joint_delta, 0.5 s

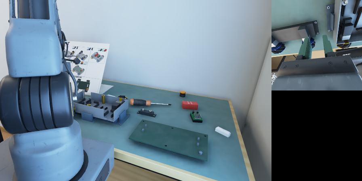R joints -35 23 108 0 49 42, 417 247 105, 0 0 -100, -13 -99 0, 33. Torso joints 511. Base. Camera -190 -256 362, 91 23 -35, 26 -97 3

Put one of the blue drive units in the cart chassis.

R452577446503475545500 B500500500
